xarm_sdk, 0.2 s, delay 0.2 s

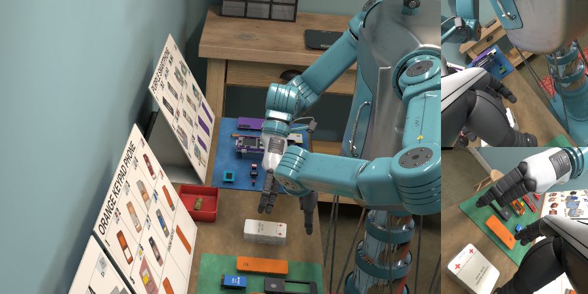R 338 150 113, 14 0 -99, 8 100 1, 96, tips 15 -12 123, 21 105 124, 4 106 125. L 250 236 113, -18 -4 -98, 8 99 -6, 39, tips 15 -9 125, 15 -84 126, 6 -43 74. Base. Camera 478 1565 961, -2 -89 -46, -100 -2 6
right.set_servo_cartesian([338.3, 150.5, 113.4, 179.5, 8.3, 175.6])
right.set_gripper_position(850)
right.move_thumb(15.0, -12.3, 123.0)
right.move_index(21.0, 104.9, 124.5)
right.move_middle(3.7, 105.8, 125.4)
left.set_servo_cartesian([250.0, 235.7, 113.0, -176.5, -10.3, 174.7])
left.set_gripper_position(347)
left.move_thumb(15.1, -9.5, 124.5)
left.move_index(15.4, -83.9, 125.6)
left.move_middle(6.4, -43.3, 74.1)
base.move(0.0, 0.0, 0.0)

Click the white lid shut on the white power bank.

right.set_servo_cartesian([338.2, 151.9, 112.4, 179.5, 8.3, 175.6])
right.move_thumb(15.1, -12.4, 123.0)
right.move_index(20.9, 105.9, 124.4)
right.move_middle(3.8, 106.0, 125.4)
left.set_gripper_position(348)
left.move_thumb(15.3, -9.4, 124.6)
left.move_index(15.5, -83.4, 125.6)
left.move_middle(6.5, -44.0, 74.0)
base.move(0.0, 0.1, 0.0)
